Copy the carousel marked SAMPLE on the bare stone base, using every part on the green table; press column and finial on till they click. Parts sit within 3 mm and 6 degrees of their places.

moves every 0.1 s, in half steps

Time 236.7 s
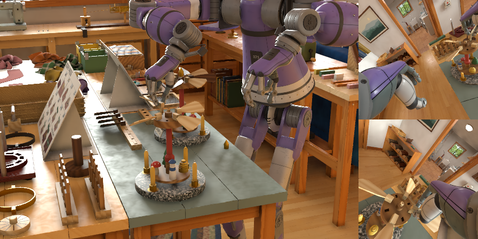C519 R484613614494600501419496442000t515536623i516557625m507545564r490542556e467556693 L551597562498600500588502548044t515483624i523424625m507424625r490460566e642557602

R500496500
hold
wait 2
R500502500
R502504501
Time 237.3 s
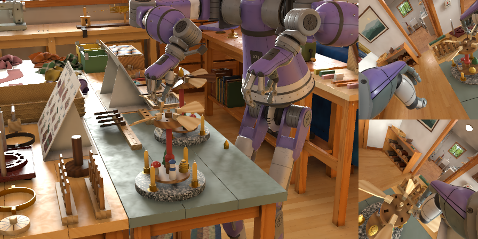C519 R484612614494600501419496442000t515536623i516557625m507545564r490542556e467556693 L551597562498600500588502548044t515483624i523424625m507424625r490460566e642557602

R502506501497500501500
R500506500
R499506502
R500506500
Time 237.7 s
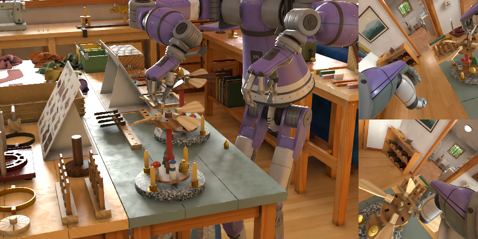C519 R484613615494600500419495442000t515536623i516557625m507545564r490542556e467557693 L551597562498600500588502548044t515483624i523424625m507424625r490460566e642557602

R500506500
R500506500
R500506500
R500508500
